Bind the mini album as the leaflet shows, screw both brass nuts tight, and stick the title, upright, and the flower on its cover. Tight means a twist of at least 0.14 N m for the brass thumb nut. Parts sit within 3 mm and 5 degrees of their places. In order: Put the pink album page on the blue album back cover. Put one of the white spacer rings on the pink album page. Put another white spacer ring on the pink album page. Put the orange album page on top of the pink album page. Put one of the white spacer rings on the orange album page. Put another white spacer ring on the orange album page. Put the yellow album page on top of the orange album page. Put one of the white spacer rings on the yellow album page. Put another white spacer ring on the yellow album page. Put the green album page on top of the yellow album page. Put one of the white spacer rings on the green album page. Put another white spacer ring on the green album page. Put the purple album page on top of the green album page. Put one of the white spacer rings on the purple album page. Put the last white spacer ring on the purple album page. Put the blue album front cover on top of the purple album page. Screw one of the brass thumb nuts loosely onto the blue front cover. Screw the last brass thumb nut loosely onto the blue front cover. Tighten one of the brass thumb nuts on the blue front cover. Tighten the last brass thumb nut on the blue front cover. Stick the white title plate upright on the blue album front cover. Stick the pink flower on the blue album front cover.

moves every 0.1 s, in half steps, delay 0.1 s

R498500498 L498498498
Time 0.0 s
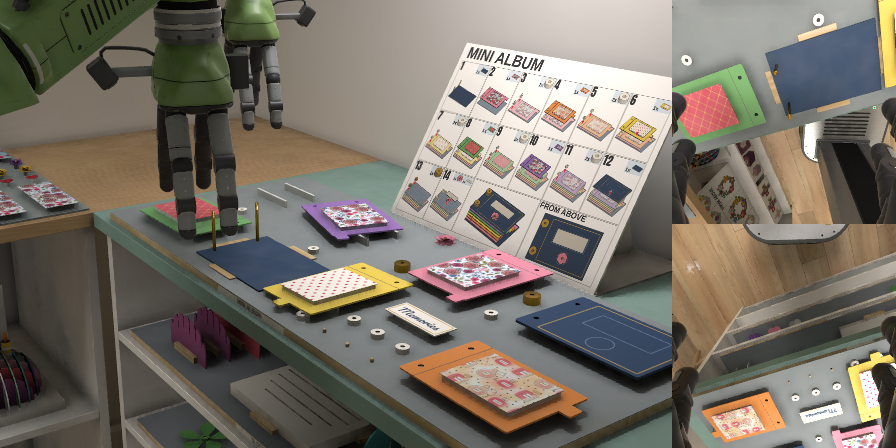C519 R466569463500600500472500596126t518426647i518574647m482574647r482426647e418534410 L471569567500600500528500404126t518574647i518426647m482426647r482574647e412529522

R514502500 L500502504500518500500
R540506502e508500510 L502506516500546500500e512520512
R568510502e536506534 L502508524500566500500e510514510
R592514507e526508526 L504510528500572500500e514514518
R604516507 L506512528500574500500e514508518
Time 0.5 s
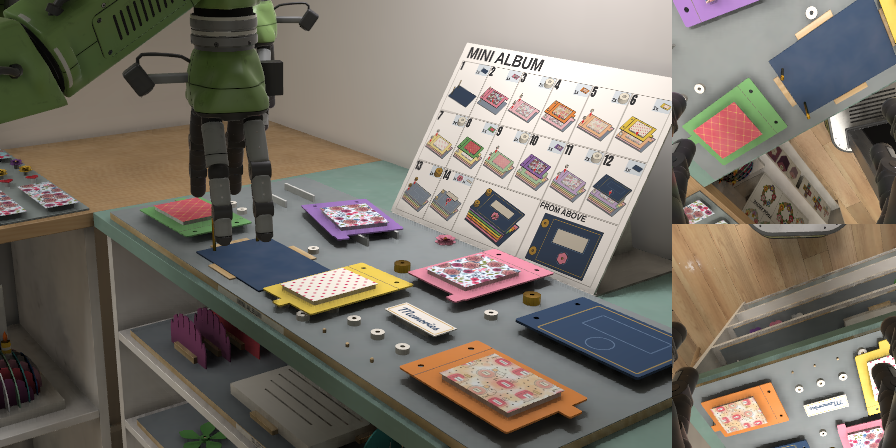C519 R477571463500600500472500596126t518426647i518574647m482574647r482426647e422534414 L471570570500600500493500400126t518574647i518426647m482426647r482574647e414531524

R608516507 L506510528500576500500e512500516
R608516505e542502526 L502510526500576500500e508494514
R606516505 L502510524500576500500e508496514
R608516505e546494522 L502508526502576498500e510500516
R610516507 L504510526502578498500
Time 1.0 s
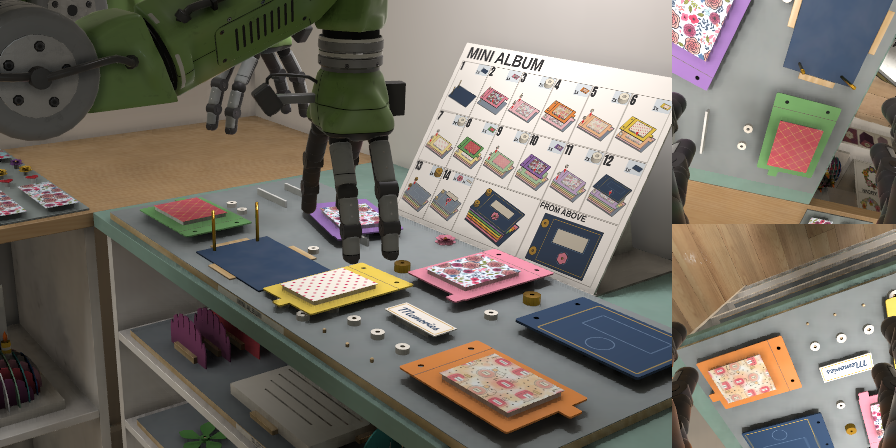C519 R505576465499600500472500596126t518426647i518574647m482574647r482426647e440532425 L473574578500600499431499428126t518574647i518426647m482426647r482574647e417531529

R608516507 L504510526500578500500
R608516507 L504510526500576500500
R596516505 L504508528500576500500
R576510503 L504508526500576500500
R546506500 L502508526502576498500
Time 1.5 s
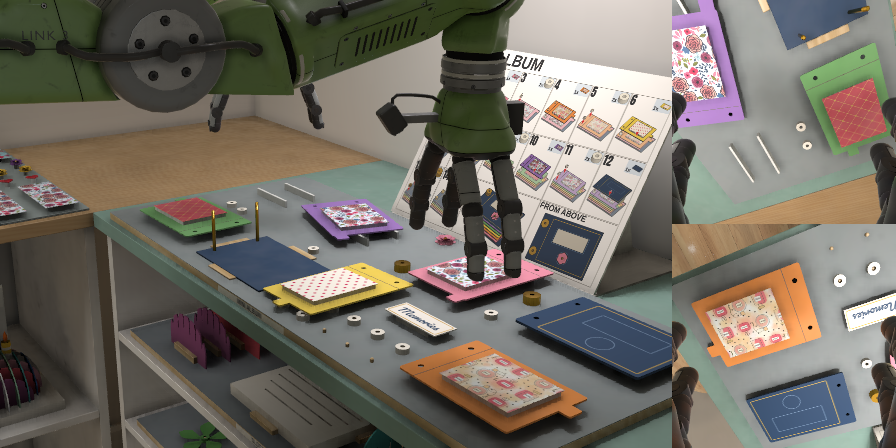C519 R532580467498600499472500596126t518426647i518574647m482574647r482426647e462528433 L475577586499600499401499490126t518574647i518426647m482426647r482574647e421534534

R518502500 L502510524502576498500
L502508524500576500500
R496498498 L502508526500576500500
L504510526500574500500
L506510524502570500500
